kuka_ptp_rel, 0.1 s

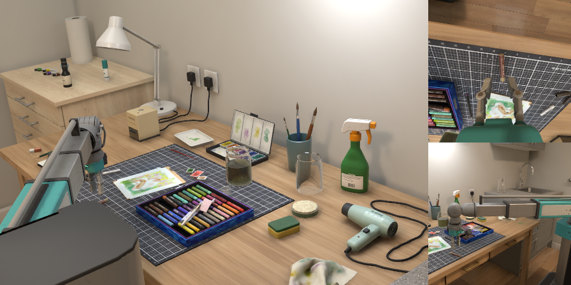R joints 36 148 138 0 -90 43, 669 -452 63, 0 0 -100, 98 19 0, 26. Torso joints 518. Camera -814 168 826, 75 -54 -38, -61 -79 -7

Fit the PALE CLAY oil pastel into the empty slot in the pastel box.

PTP_REL {A1 -0.11, A2 1.4, A3 1.4, A4 0.00, A5 0.00, A6 -0.39}
